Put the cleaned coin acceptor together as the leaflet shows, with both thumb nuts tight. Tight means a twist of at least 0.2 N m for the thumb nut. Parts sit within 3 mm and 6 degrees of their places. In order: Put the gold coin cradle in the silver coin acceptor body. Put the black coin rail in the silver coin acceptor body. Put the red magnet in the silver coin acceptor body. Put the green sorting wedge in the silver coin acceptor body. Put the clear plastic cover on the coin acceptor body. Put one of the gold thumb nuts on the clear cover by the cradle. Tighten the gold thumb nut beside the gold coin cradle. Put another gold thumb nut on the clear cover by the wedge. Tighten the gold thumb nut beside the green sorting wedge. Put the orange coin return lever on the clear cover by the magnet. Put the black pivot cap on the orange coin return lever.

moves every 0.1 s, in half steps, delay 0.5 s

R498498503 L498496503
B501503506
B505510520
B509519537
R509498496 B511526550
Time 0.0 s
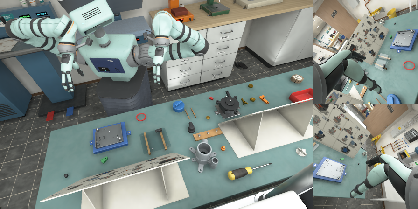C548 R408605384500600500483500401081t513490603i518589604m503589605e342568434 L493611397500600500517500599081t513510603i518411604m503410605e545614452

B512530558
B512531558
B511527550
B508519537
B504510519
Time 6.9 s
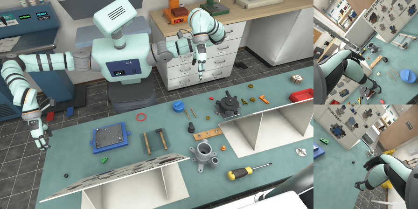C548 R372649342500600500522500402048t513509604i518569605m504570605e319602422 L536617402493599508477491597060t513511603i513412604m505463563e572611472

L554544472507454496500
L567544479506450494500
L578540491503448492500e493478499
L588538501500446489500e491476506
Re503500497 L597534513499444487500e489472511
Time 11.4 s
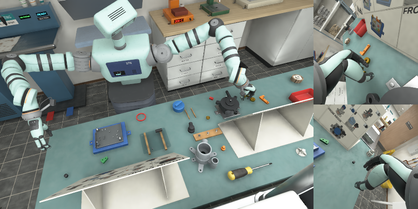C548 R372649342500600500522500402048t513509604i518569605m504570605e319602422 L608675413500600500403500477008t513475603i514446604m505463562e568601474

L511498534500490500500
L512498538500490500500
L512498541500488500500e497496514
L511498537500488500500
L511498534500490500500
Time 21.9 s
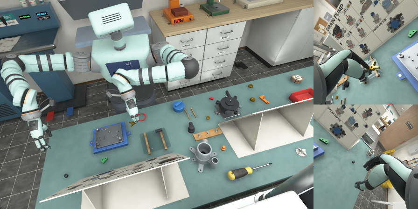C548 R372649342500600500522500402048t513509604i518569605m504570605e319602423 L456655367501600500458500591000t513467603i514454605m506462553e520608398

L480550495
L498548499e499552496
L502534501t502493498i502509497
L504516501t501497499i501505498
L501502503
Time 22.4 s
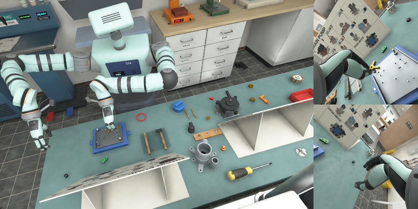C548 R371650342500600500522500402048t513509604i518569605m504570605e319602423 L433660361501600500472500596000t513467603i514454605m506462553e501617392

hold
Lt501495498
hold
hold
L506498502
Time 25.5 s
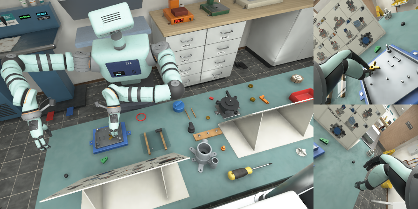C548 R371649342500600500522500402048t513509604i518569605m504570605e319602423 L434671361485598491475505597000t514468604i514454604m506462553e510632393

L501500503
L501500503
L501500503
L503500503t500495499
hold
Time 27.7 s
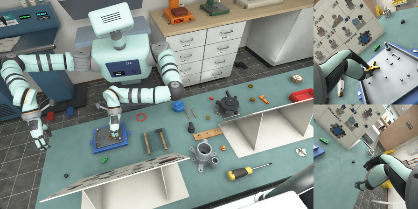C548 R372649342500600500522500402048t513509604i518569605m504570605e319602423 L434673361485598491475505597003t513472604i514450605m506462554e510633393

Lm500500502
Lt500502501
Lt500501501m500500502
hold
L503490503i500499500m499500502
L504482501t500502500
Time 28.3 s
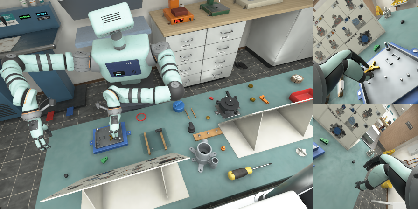C548 R372649342500600500522500402048t513509604i518569605m504570605e319602423 L434673361485598491475505597010t513477604i513445605m506463559e510633393

L504472501t500501500m500500502
L505466504501500498500t500501500i500498501m500500501
L508464507504498495500
L510462508505496491500t500502500i500497500
L514462509508496488500
L515464512509496486500i500499500
L513468511508496488500t501502500i500498500
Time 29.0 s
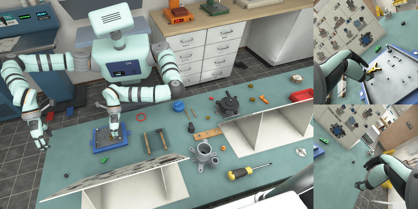C548 R372649342500600500522500402048t513509604i518569605m504570605e319602423 L435669361485598491475505597011t512478605i513444605m505464562e510630393

L512472508506496489500
L509480505505498493500t500502500
L508486503504498495500
hold
hold
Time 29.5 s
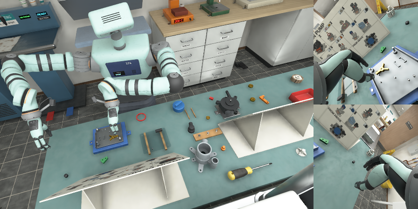C548 R371649342500600500522500402048t513509604i518569605m504570605e319602423 L438660363495600497472502596015t512480605i513441605m505464562e508618393

L501496503
hold
hold
Lt500503501i500495501m500500504
Lt500512501i501486501m499496519
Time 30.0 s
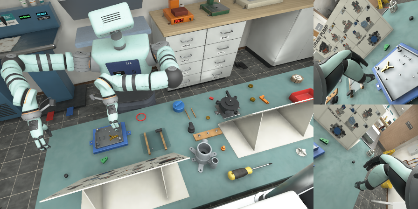C548 R372649342500600500522500402048t513509604i518569605m504570605e319602423 L439656363500600501470500596017t513482605i513440605m505464562e507614394

Lt500521500i501478500m498476537
Lt500524498i503478498m499456536
Lt500518497i503486497m499457521
Li503493499m500470506
Lm500484500
hold
Lt500497501i501502501m500501500
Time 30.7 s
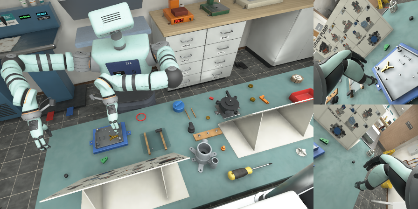C548 R372649342500600500522500402048t513509604i518569605m504570605e319602423 L439656363500600501470500596068t513505605i515415605m504433604e507614394

L514496507t500499501i500501501m500501500e511510500
L534496512500496500500t500497501i500502501m500502500
L553494517500490500500t500499501
L569492520500488500500
L583492523500486500500t500498500e567488521
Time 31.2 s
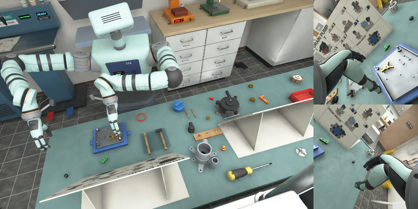C548 R372649342500600500522500402048t513509604i518569605m504570605e319602423 L439656363500600500470500596081t513510603i518411604m503411605e507614394

L591492526500486500500t500493502i500504501m500502500
L595492525501486498500t500498501i500502500m500503500
L598494524503484499500t500497500i500504500m500505500e577492540
L595492525503484499500t500498499i500503499m500505500
L595494525501484498500i500504500m500504500
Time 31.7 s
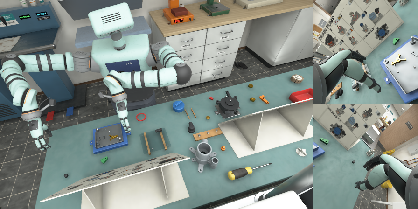C548 R372649342500600500522500403048t513509604i518569605m504570605e319602423 L455656368500600500463500593081t513508604i518413605m503413605e521611397

L594492527501484498500t500497500i500504500m500504500e572502555
L594490527501484498500t500497500m500502500
L597490526500484500500t500492501i500506501m500503500
L598494524502484501500t500498500i501500500m500501500
L598494524503482499500t500497500i500503500m500502500
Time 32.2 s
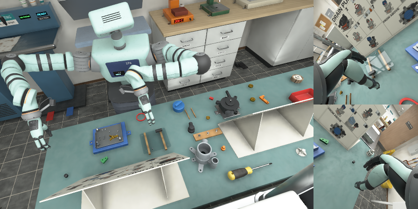C548 R372649342500600500522500403048t513509604i518569605m504570605e319602423 L480654374500600500450500587069t513502605i517420605m504419605e542607410

L596492529501480498500t500501499i500500499m500503500
L592492534501480498500t500497500i500504500m500505500
L591494536501480498500t500499500i500499500m500502500
L588496539501478498500t500495500i500504500m500502500
L585498541501476498500t500498500i500503500m500503500
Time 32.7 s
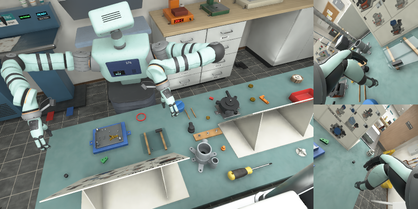C548 R372649342500600500522500403048t513509604i518569605m504570605e319601423 L507653381499600500437499578060t513497605i518424606m504423605e561607431

L585498543500474500500t500496500i500504500m500505500
L583498546500472500500t500498500i500501500m500501500
L583498548501472498500t500493500i500504500m500501500
L585498549501470498500t500499500i500502500m500503500
L584500551500468500500t500499500m500501500
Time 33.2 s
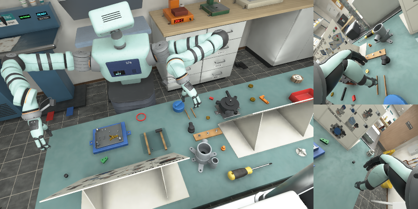C548 R372649342500600500522500403048t513509604i518569605m504570605e319601423 L532652391500600500423500564052t513493605i518428605m504427605e569605457

L581502552500470500500t500494499i500504499m500503499e486494565
L579500553501470498500t500498500i500503500m500503500
L581498552501468498500t500498500m500502500
L581496552501468498500t500494499i500505500m500503500
L581496554501468498500t500501500i500501500m500501500e483498536
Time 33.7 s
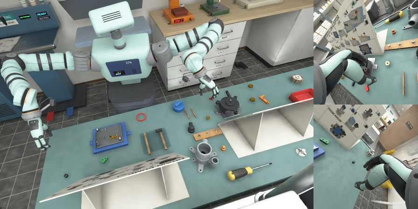C548 R372649342500600500522500402048t513509604i518569605m504570605e319601422 L555653404499600500408499540045t513489605i518432605m504431605e567601481

L579498553501470498500t500496500i500503500m500502500
L578506551500470500500t500500501m500502500
L562530541500476500500t500498500m500501500
L538564526501484498500t500493499i500505499m500503500e507506492
L518576515501492498500t500498500i500501500m499500500
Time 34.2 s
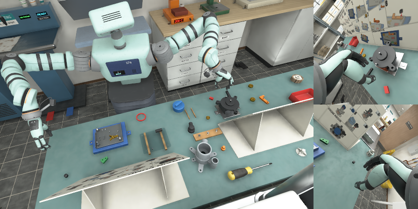C548 R372649342500600500522500402048t513509604i518569605m504570605e319601422 L577653418500600500401500511035t513483604i518437605m504435605e562600496

L504568506t500502500i500499500m500502500
L499552502
L497536501
L497518501
L497504501
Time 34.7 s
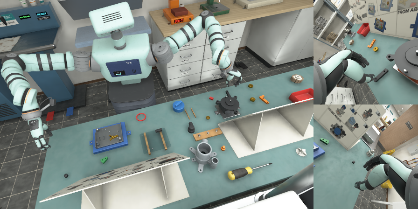C548 R372649342500600500522500402048t513509604i518569605m504570605e319602422 L592665428499600500400499492028t513479604i518441605m504437605e561600498

hold
hold
hold
hold
hold
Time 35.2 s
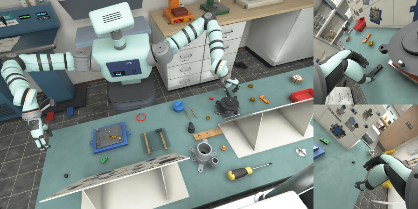C548 R372649342500600500522500403048t513509604i518569605m504570605e319602422 L591675428500600500400500492032t513483604i518439605m504438605e563600494

L497496501
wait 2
L499498502
L499500502
L499504504
L499506504
L499508504
L499512504
L499514504
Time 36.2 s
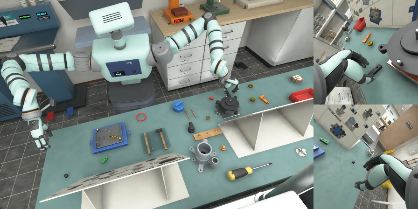C548 R372649342500600500522500402048t513509604i518569605m504570605e319602422 L591675427500600500400500492032t513483604i518439605m504438605e563600494

L501510504
L501508504
L499504502
L499502502e506508496
hold
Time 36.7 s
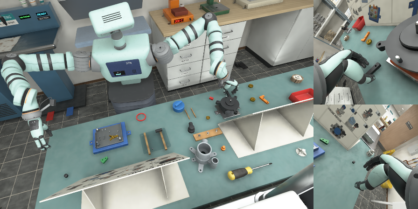C548 R372649342500600500522500402048t513509604i518569605m504570605e319602422 L591678428500600500400500492032t513483604i518439605m504438605e563600493

hold
hold
Lt500495500i500504500m500504500
hold
Li500504500m500504500
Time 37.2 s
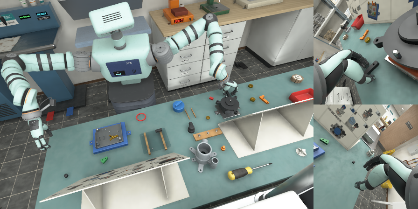C548 R372649342500600500522500402048t513509604i518569605m504570605e319601422 L591680428500600500400500492032t513483604i518439605m504438605e564601493

Lt500496500i500504500m500504500
Lt500496500i500504500m500504500
Lt500496500i500504500m500504500
Lt500496500i500504500m500504500
Lt500496500i500504500m500504500
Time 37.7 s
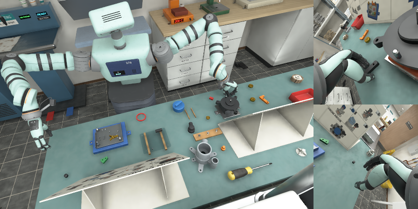C548 R372649342500600500522500402048t513509604i518569605m504570605e319601422 L591680428500600500400500492024t513479604i518442605m504442605e564601493

Lt500496500i500505500m500505500
Lt500495500i500505500m500505500
Lt500497500i500505500m500505500
L499496502t500495498i500503499m500501499
Lt501487496i499507497m500503498
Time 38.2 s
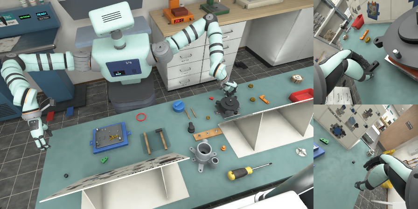C548 R372649342500600500522500402048t513509604i518569605m504570605e319601422 L591680428500600500400500492013t513474605i518448605m504448605e564601493

Lt502480492i499511495m500505497
Lt502480492i499512495m500506497
L499496502t502480492i500513495m500507497
hold
hold
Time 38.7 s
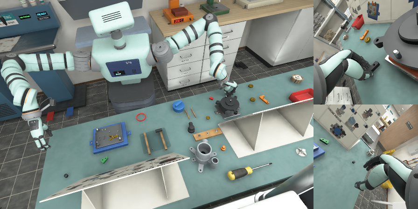C548 R372649342500600500522500402048t513509604i518569605m504570605e319601422 L591680428500600500400500492008t513472605i518452605m504451605e564601493

Li498513494
hold
hold
L499494502
L501490503
